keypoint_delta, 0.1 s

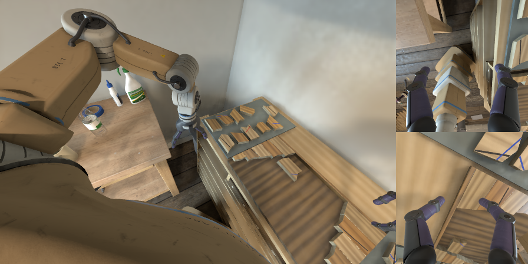R 605 518 68, 0 100 0, -67 0 -74, 68, tips 0 -43 146, 0 42 146. L -37 476 335, 0 100 0, 94 0 33, 126, tips 0 75 146, 0 -74 147. Base. Camera 605, 0 78 63, 100 0 0

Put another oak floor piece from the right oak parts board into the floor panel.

R508499492503500502500499493t500500499i500501501 L500500500i500500500 B500500500
